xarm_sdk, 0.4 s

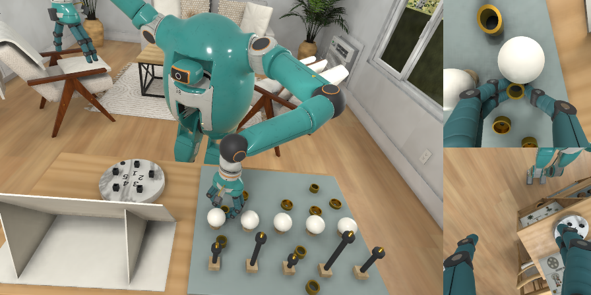R 353 -305 325, 0 0 -100, 0 100 0, 126, tips 0 -75 146, 12 74 147, -12 74 147. L 461 317 27, 0 0 -100, -1 -100 0, 20, tips 0 18 144, 12 -19 146, -12 -19 146. Base. Camera 932 464 646, -74 -28 -62, -42 90 10
right.set_servo_cartesian([352.9, -304.6, 325.4, 179.9, 0.1, 179.9])
right.set_gripper_position(850)
right.move_thumb(0.0, -74.9, 145.6)
right.move_index(11.5, 73.7, 146.7)
right.move_middle(-11.5, 73.7, 146.7)
left.set_servo_cartesian([460.8, 317.4, 27.2, 180.0, -0.1, -0.5])
left.set_gripper_position(134)
left.move_thumb(0.0, 18.3, 144.3)
left.move_index(11.5, -18.6, 145.9)
left.move_middle(-11.5, -18.8, 146.1)
base.move(0.0, 0.0, 0.0)

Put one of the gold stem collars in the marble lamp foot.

right.set_servo_cartesian([352.9, -304.6, 325.4, 179.9, 0.2, 179.9])
right.move_index(11.5, 73.6, 146.8)
right.move_middle(-11.5, 73.6, 146.8)
left.set_servo_cartesian([461.9, 308.8, 48.8, 180.0, -0.1, 0.4])
left.set_gripper_position(28)
left.move_thumb(0.0, 4.2, 138.8)
left.move_index(11.5, -6.9, 141.7)
left.move_middle(-11.5, -6.0, 141.9)
